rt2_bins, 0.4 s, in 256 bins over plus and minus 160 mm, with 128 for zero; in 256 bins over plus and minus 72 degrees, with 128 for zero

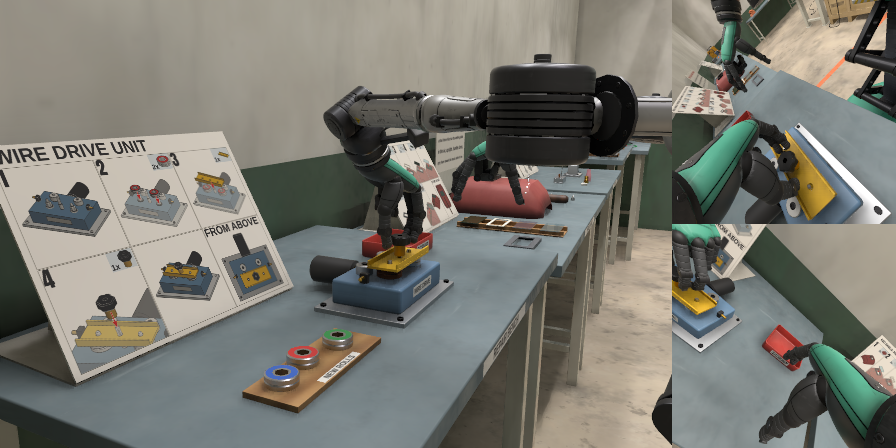R 492 -64 137, 0 0 -100, 98 22 0, 96, tips 15 -12 123, 24 105 124, 6 106 125, -10 40 67, -21 39 60. L 524 215 105, 1 1 -100, 8 100 1, 45, tips 15 -17 124, 24 -76 126, 7 -77 125, -10 -40 66, -22 -40 59. Base. Camera 57 1016 319, 58 -79 -20, -80 -59 0

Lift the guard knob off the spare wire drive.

0 128 128 128 128 128 128 0 128 128 128 128 128 128 128 128 128 128 128 128 128 128 128 128 127 128 127 128 83 135 128 128 128 128 128 128 128 128 128 128 128 128 128 128 128 128 128 128
